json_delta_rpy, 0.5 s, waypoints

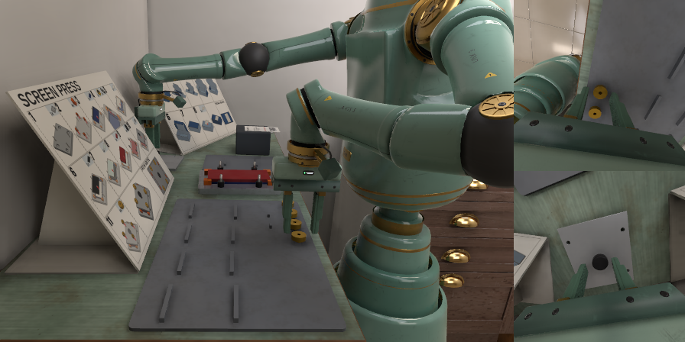R 655 -190 50, -1 0 -100, 7 100 0, 44. L 305 269 36, 0 0 -100, 100 0 0, 38. Base. Camera 429 876 334, -6 -95 -31, -100 5 5

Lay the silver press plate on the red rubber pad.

{"right": {"position": {"x": -0.5, "y": 0.4, "z": -3.7}, "rotation": {"roll": 0.1, "pitch": -0.2, "yaw": 0.0}}, "left": {"position": {"x": 0.7, "y": 0.0, "z": -2.6}, "rotation": {"roll": 0.0, "pitch": 0.0, "yaw": 0.5}}, "base": {"forward": 0.1, "left": 0.0, "turn_left": 0.0}}
